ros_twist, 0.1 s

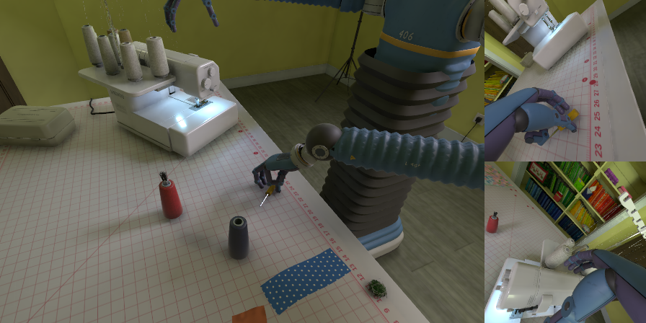R 810 -187 383, 0 0 -100, 100 0 0, 116, tips 15 -27 139, 23 111 142, 6 111 142, -11 112 137. L 706 239 16, 0 -1 -100, -63 77 0, 34, tips 15 -44 144, 23 -92 142, 6 -92 142, -9 -28 61. Camera 1022 726 581, -29 -72 -63, -93 38 0

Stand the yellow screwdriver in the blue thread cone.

right_twist: {linear: {x: 0.000, y: 0.000, z: 0.000}, angular: {x: 0.00, y: 0.00, z: 0.00}}
right_gripper: {position: 0.116}
right_thumb: {thumb_x: 0.000, thumb_y: 0.000, thumb_z: 0.000}
right_index: {index_x: 0.000, index_y: 0.000, index_z: 0.000}
right_middle: {middle_x: 0.000, middle_y: 0.000, middle_z: 0.000}
right_ring: {ring_x: 0.000, ring_y: 0.000, ring_z: 0.000}
left_twist: {linear: {x: 0.000, y: 0.000, z: 0.000}, angular: {x: 0.00, y: 0.00, z: 0.00}}
left_gripper: {position: 0.033}
left_thumb: {thumb_x: 0.000, thumb_y: 0.000, thumb_z: 0.000}
left_index: {index_x: 0.000, index_y: 0.000, index_z: 0.000}
left_middle: {middle_x: 0.000, middle_y: 0.000, middle_z: 0.000}
left_ring: {ring_x: 0.000, ring_y: 0.000, ring_z: 0.000}
